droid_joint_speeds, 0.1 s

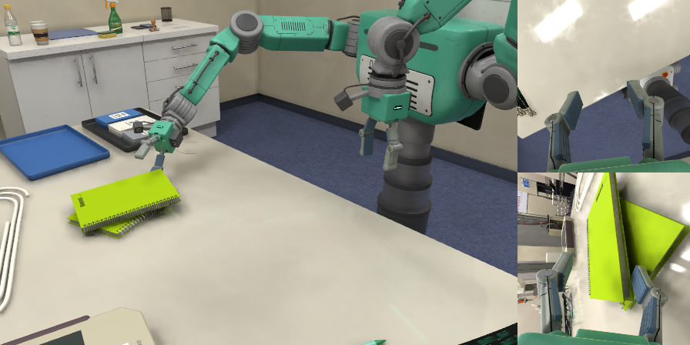R joints 99 19 45 66 -116 16 138, 762 -102 68, 61 68 -40, -27 -30 -92, 74. L joints 166 18 6 126 -27 -45 22, 383 313 196, 0 0 -100, 0 -100 0, 59. Torso joints 229. Base. Camera 895 938 546, -35 -83 -44, -92 39 -1

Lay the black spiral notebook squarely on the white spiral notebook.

[0.03, 0.22, 0.10, 0.26, 0.04, -0.07, -0.22, 0.36, 0.01, -0.01, 0.01, 0.01, 0.00, 0.00, 0.01, 0.49, 0.000, 0.000, 0.000, 0.00]
